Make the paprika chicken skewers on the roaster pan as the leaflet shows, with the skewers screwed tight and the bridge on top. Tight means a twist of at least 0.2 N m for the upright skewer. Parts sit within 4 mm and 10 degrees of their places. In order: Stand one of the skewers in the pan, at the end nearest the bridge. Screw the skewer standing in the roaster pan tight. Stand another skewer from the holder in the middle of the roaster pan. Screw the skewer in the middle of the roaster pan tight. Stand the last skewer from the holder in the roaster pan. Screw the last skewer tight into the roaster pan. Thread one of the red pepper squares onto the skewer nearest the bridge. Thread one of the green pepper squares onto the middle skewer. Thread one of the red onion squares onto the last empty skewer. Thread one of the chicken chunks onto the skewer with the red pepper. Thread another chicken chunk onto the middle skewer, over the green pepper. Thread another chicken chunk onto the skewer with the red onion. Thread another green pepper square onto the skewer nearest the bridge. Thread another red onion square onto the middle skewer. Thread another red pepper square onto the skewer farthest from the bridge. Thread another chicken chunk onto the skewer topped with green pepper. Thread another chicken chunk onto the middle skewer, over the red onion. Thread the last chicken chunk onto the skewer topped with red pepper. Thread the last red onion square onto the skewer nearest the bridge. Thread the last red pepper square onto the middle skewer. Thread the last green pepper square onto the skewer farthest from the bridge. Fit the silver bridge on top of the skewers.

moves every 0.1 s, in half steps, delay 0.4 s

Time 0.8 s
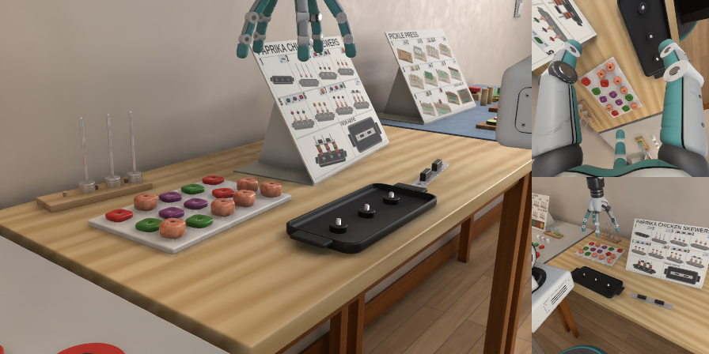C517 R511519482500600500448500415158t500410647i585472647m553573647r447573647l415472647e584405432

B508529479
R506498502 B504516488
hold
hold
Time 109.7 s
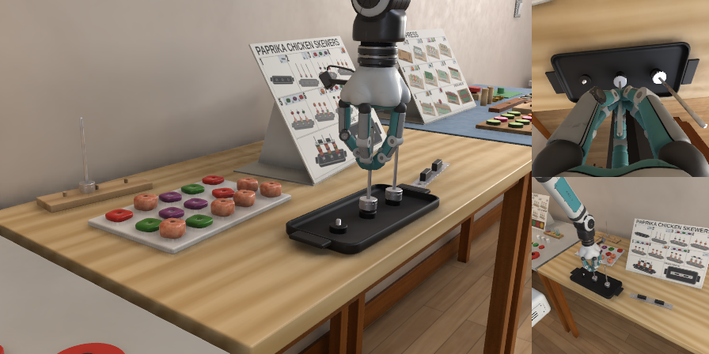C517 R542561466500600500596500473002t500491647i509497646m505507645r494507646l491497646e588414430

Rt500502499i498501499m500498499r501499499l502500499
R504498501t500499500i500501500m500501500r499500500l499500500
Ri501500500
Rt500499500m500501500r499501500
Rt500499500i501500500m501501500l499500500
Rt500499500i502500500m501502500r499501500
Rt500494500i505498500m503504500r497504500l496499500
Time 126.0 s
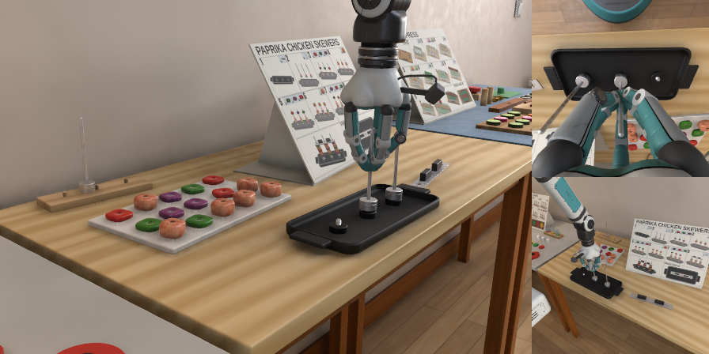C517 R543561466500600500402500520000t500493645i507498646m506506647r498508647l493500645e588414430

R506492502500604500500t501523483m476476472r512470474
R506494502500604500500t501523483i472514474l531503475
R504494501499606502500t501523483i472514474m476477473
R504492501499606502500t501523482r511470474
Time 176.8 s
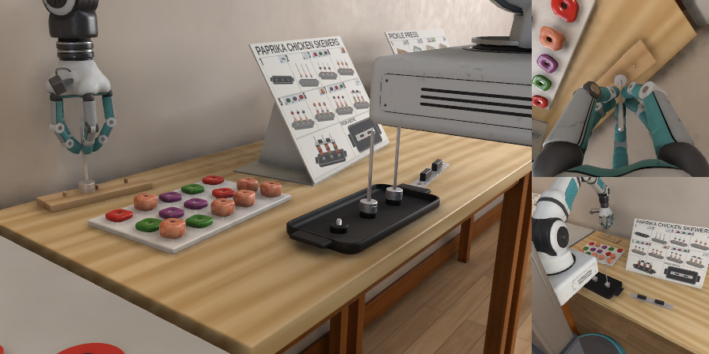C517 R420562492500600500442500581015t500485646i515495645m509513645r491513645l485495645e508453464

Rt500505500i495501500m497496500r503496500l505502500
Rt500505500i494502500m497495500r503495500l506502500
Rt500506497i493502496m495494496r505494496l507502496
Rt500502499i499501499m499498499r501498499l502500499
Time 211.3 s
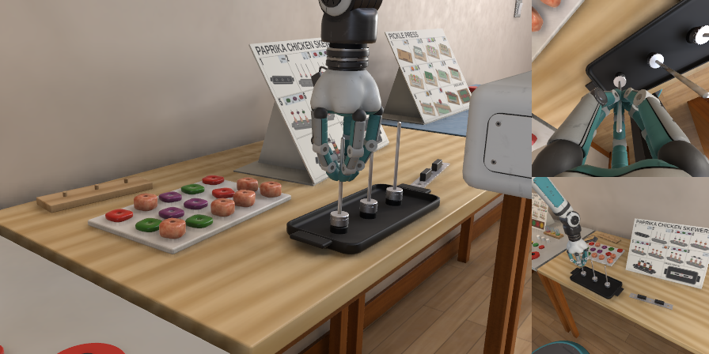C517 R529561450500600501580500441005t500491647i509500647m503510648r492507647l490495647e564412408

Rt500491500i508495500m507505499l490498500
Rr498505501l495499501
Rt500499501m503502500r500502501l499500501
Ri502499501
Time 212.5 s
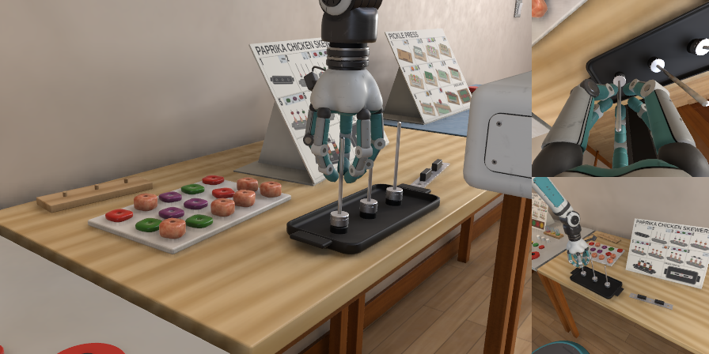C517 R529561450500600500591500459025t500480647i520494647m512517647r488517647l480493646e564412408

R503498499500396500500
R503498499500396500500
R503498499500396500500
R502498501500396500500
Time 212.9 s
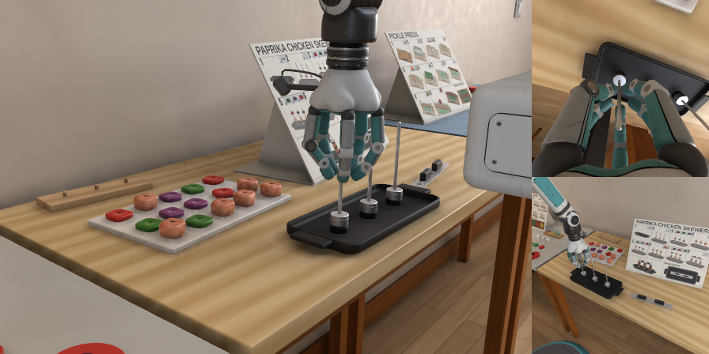C517 R529560450500600500594500534025t500480647i520494647m512517647r488517647l480493646e564412408

R502498501500396500500
R503498499500396500500
R503498499500396500500
R503498499500396500500
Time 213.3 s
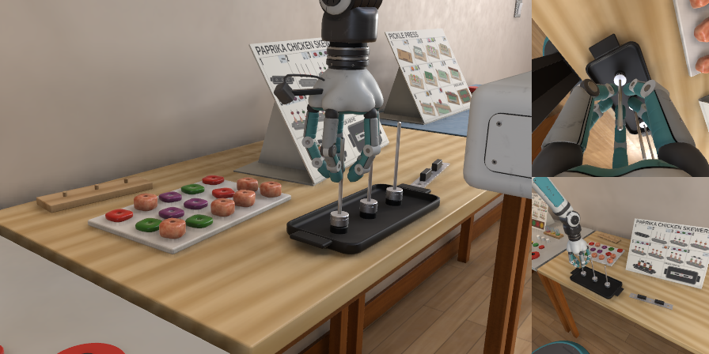C517 R529560450500600500543500590025t500480647i520494647m512517647r488517647l480493646e564412408

R502498501502394501500
R502498501502394501500
R503498499500396500500
R503498499501396498500
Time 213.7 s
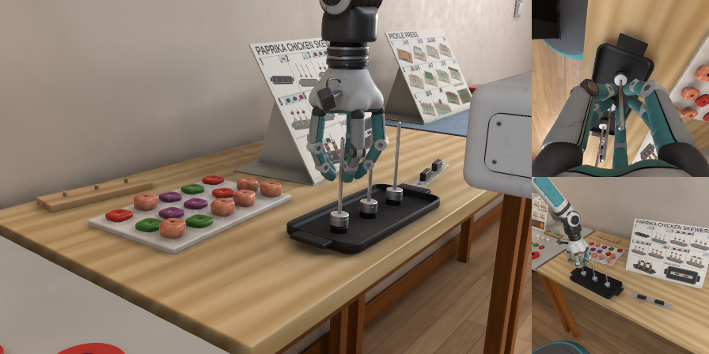C517 R529560450500600500459500591025t500480647i520494647m512517647r488517647l480493646e564412408

R503498499501396498500
R503498499500396500500
R502498501500396500500
R502498501500396500500
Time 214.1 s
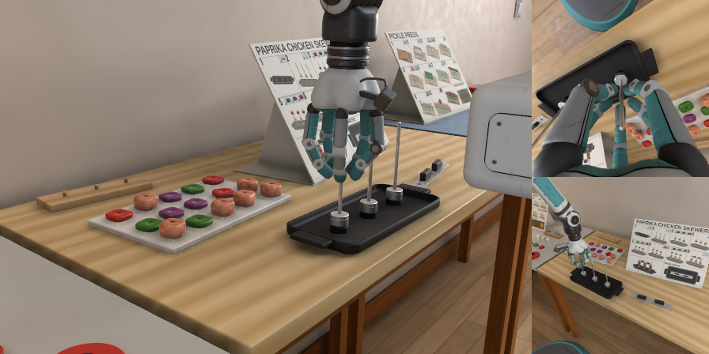C517 R529560450500600500410500544025t500480647i520494647m512517647r488517647l480493646e564411408

R503498499500396500500
R503500499502396501500
R503500499502396501500
R503498499500396500500
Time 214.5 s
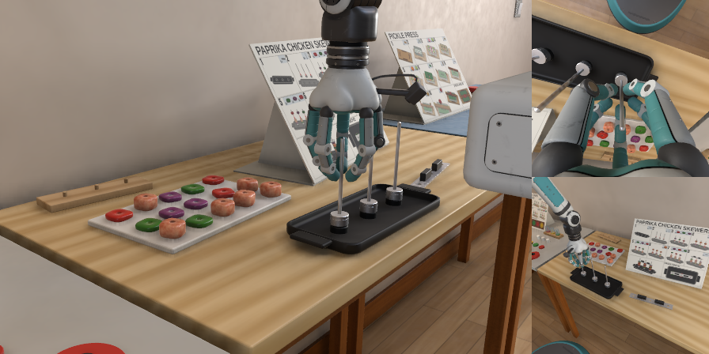C517 R529560450500600500405500469025t500480647i520494647m512517647r488517647l480493646e564412408

R503498499500396500500
R502498501500396500500
R503498499500396500500
R503498499502406501500t500503500i497501500m499498500r502498500l501501500
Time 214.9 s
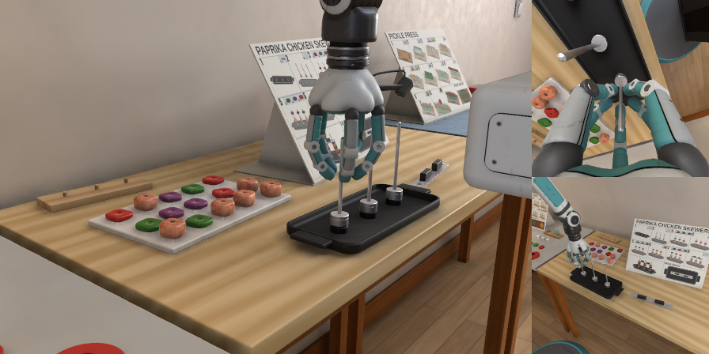C517 R529560450500600500454500411025t500480647i520494647m512517647r488517647l480493646e564412408

R503500499502442501500t500505500i495502500m497495500r503495500l505502500
Rt500506500i494502500m495493500r503495500l508503500
Rt500506500i494502500m497496500r504495500
Rt500506500i494502500m496495500r504495500
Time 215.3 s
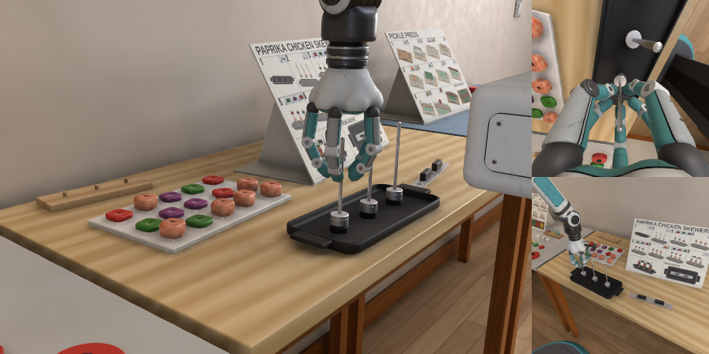C517 R529560450500600500529500404025t500480647i520494647m512517647r488517647l480494646e564412408

Rt500502499i497501499m498498499r502498499l502500499
R504498501500500500500t500506497i491503495m494492495r505493495l508502496
Rt500502499i497501499m498498499r501498499l502500500
R503498499t500503500i496501500m498497500r501500500l504501501
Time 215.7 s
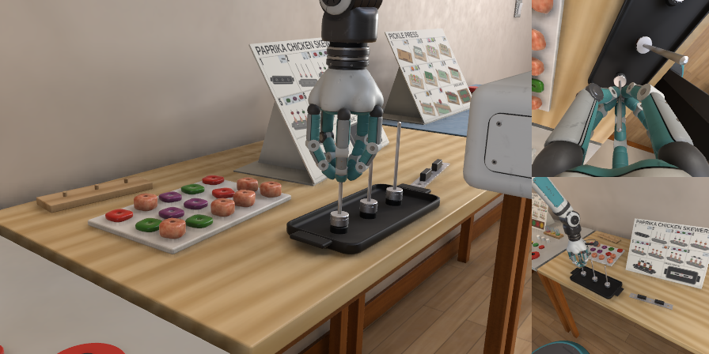C517 R529560450500600500544500410012t500487647i514496647m508511647r491512647l487496647e564412408

Rt500504500i496501500m498497500r500501500l499499500
R503500499t500505500i493502501m497495501l499499500
Rt500506499i492502501m496493501
R502500501500510500500t500505497i490503496m495492497r505495497l508502497
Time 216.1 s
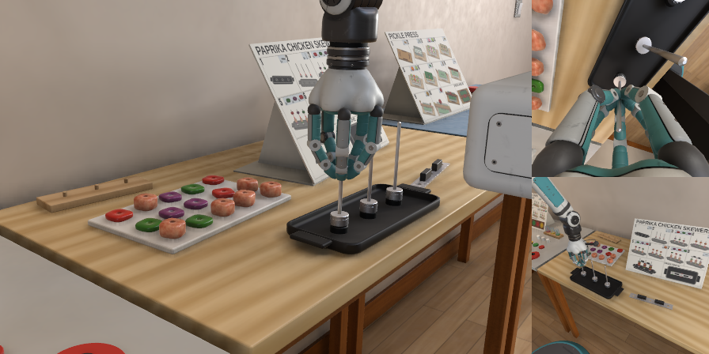C517 R529560450500600500544500410007t500489646i511497647m506509646r492509647l489497646e564412408

R502498501500548500500t500514490i479506483m488482484r512484488l521506488
R503498499500584500500t500523483i467510470m481472471r519475478l532510477
R503498499499600502500t500524483i469509471m481472470r519474476l532511474
R502496501499604502500i469510472m480472470r518473475l532511473
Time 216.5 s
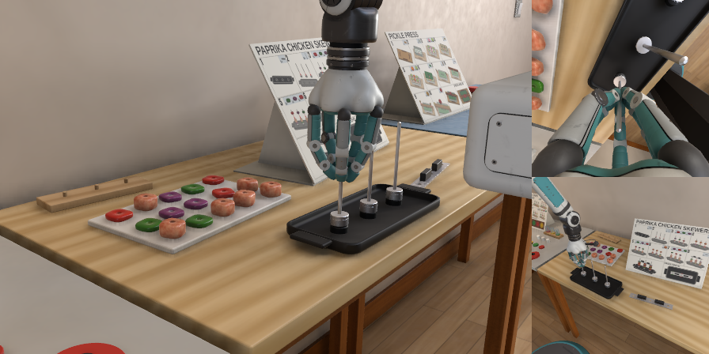C517 R529560450500600500543500410006t500490648i510497651m505509651r492510647l487496647e564412408

R502494501500606500500m479473471l531510474
R502494501500604500500
R502496501499604502500
R502496501499604502500
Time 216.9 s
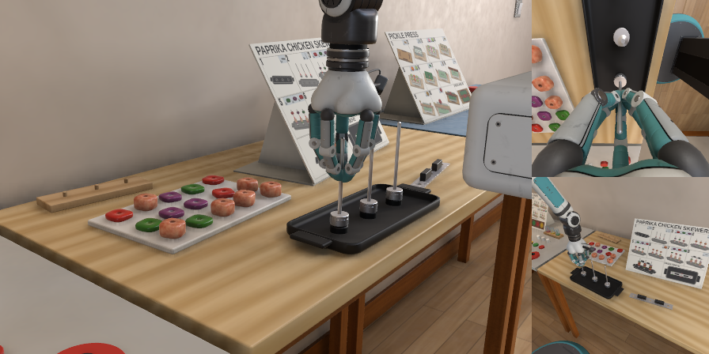C517 R529561450500600500484500401000t500493646i506499647m504507648r496508645l492498646e564412409

R502496501500604500500i469510473r517472474
R501496503500604500500
R503496503500606500500
R503496503500606500500m478474471l531509473
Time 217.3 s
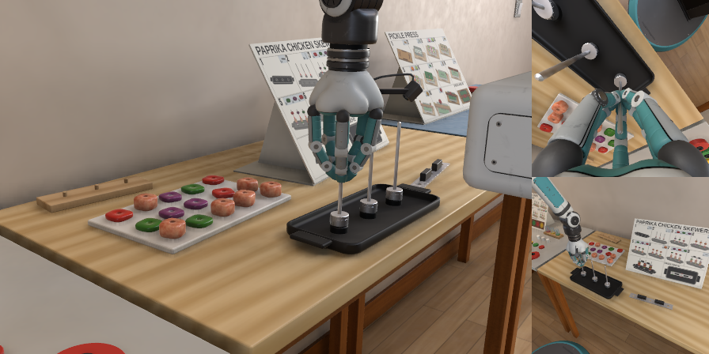C517 R529561450500600500419500441000t500494646i506499647m505507648r496508645l492498646e564412409

R503496503500604500500
R503496503501604503500t501523483i470511473m477475471r516471473
R503496503501604503500
R505496504500604500500
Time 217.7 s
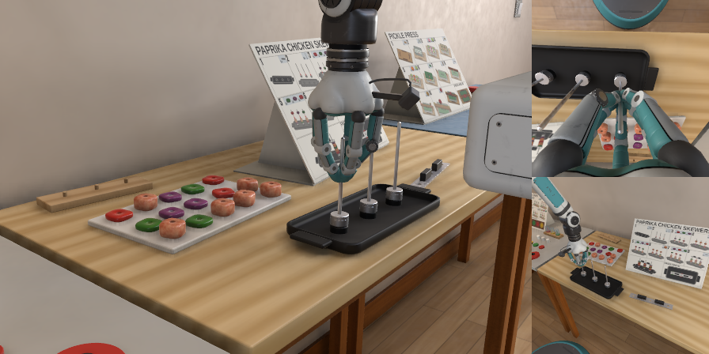C517 R529561450500600500401500515000t500494646i507498647m505506648r496508645l492498646e564412409

R505496504500606500500
R505496504500606500500t501523483i470511474m475475471r515471473l531511473
R505496504500604500500t501523483m476476472
R505496504500604500500t501524483i471511475
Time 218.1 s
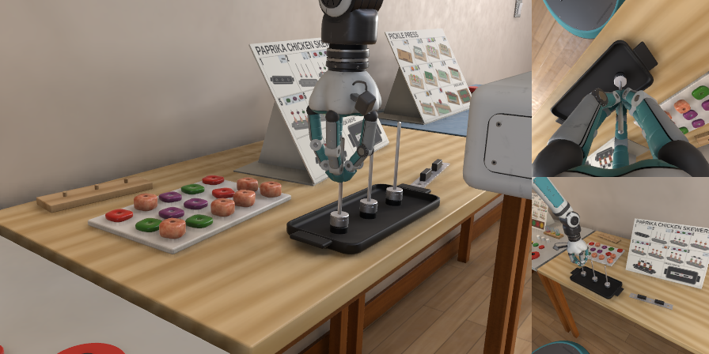C517 R529561450500600500439500579000t500493646i507498647m505506648r496508645l493497645e564412409

R506496502500604500500t501524483m476476472r516471473
R507496503500604500500t501524482
R507496503500604500500t502524482l531512472
R506496502500606500500t502524482r516471472
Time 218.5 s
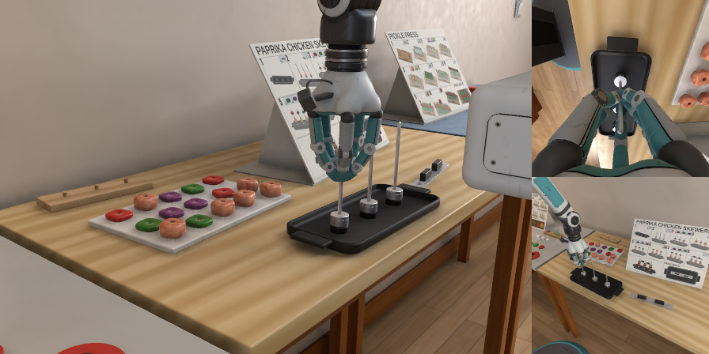C517 R528561450500600500513500599000t500493646i507498647m505506647r496508645l493497646e564412409

R506496502500606500500t502524482i471511476m476476473
R506496500500604500500t502524482
R506496500500604500500t502524482i472511476m477476473l532513471
R506496500500604500500t502524482
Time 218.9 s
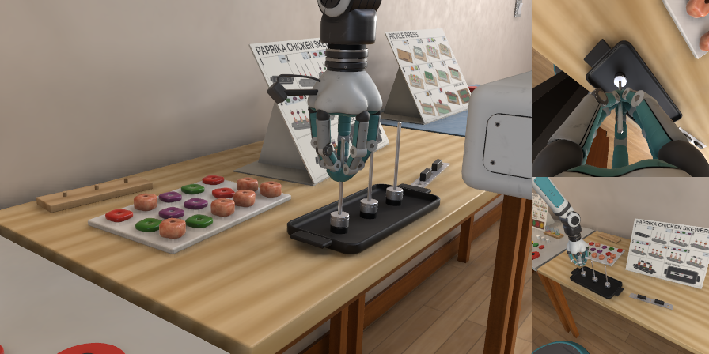C517 R528561450500600500578500562000t500493646i507498647m504507647r495507645l493496646e564412409

R506496500500604500500t502524482i472510477
R506496500500592500500t502524482m477476473l532514471
R504496500500554500500t502524482r517471471
Rt502524482
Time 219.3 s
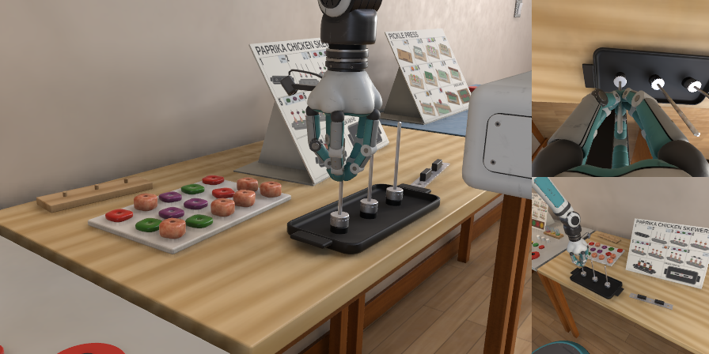C517 R529561450500600500599500489000t500493646i507499647m504507647r495507645l493496646e564412409

Rt502524482i473510478l532514470
R504496500t502524482m478477474
Rt501517489i481507487m485483485r512479483l523509482
Rt500504498i495502498m496496497r503495497l506502497
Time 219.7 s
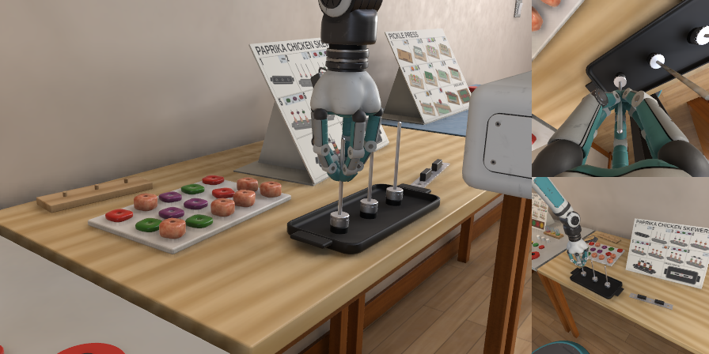C517 R529561450500600500580500440000t500493646i507499647m503507647r495507645l492497646e564412409

R504494500t500499500i501500500m500501500r500501500l500499500
Rm500501500
Rt500500499i501500499r500500499l500500499
Rt500500499m500500499r500500499l500501499
Rt500497499i503499499m501502499r499502499l498500499
Rt500493499i507498499m504505499r497505500l493499499
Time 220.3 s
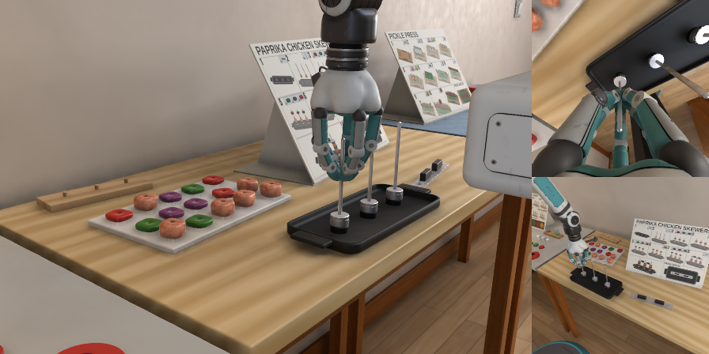C517 R529561450500600501580500440004t500491647i508498648m505509648r494509646l490496647e564412408

Rt500491500i509497499m506507499r495508501l489497499
Rm505505499l491498500
Ri505498500l496499500
Rt500498500r499501500l500500501
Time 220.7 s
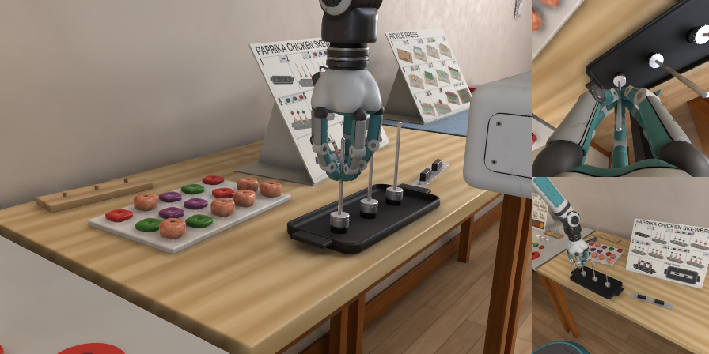C517 R529561450500600500580500441010t500487646i512497647m507511648r492511646l488496646e564412408

Ri501499500
Rr501499500
R503498499500488500500
R503498499500450500500
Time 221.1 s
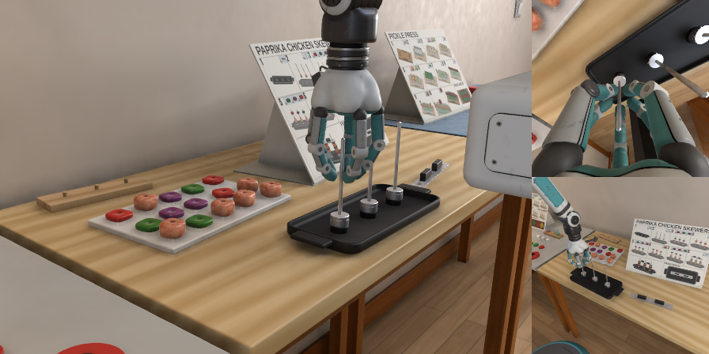C517 R529561450500600500580500441025t500480647i519494647m511516647r487517647l480494646e564412408

R503498499500414500500
R503498499500398500500
R502498501500396500500
R502498501500396500500
R503498499500394500500
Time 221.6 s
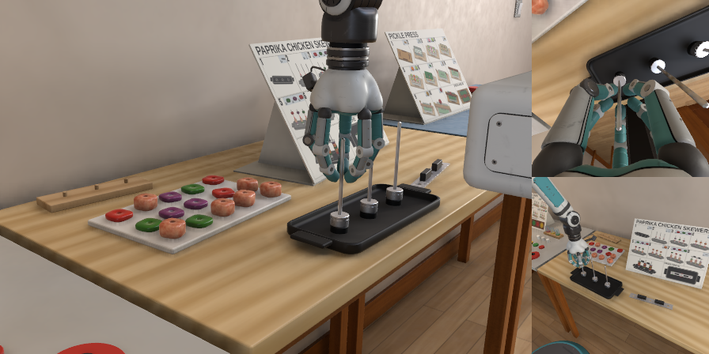C517 R529560450500600500593500462024t500480647i519494647m511516647r488516647l481494647e564412408

R503498499500394500500
R503498499500396500500
R502498501500396500500
R502498501500396500500
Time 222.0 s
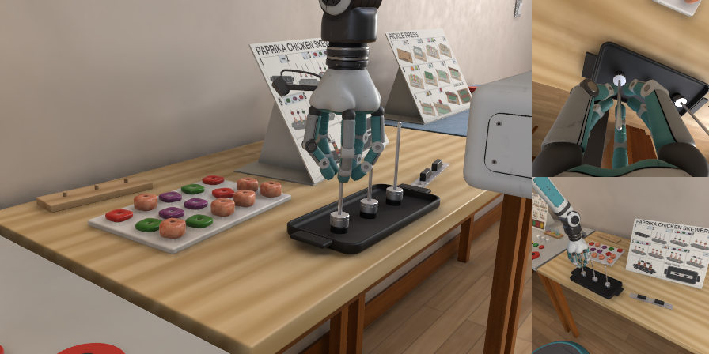C517 R529560450500600500593500538024t500480647i519494647m511516647r488516647l481494647e564412408

R503498499500396500500
R503498499500396500500
R503498499500396500500
R502498501500396500500
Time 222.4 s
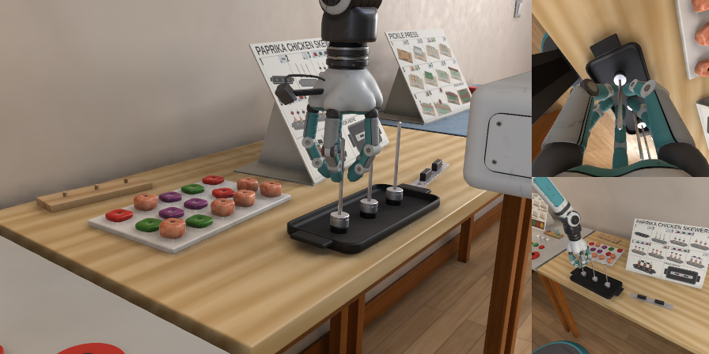C517 R529560450500600500539500592024t500480647i519494647m511516647r488516647l481494647e564412408

R503498499500396500500
R503498499502396501500
R503498499502396501500
R502498501500396500500
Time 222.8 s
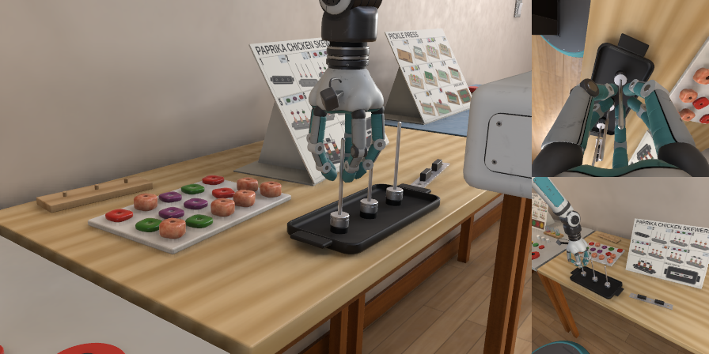C517 R529560450500600500455500589024t500480647i519494647m511516647r488516647l481494647e564412408

R502498501501396498500
R503498499501396498500
R503498499500394500500
R503498499500394500500
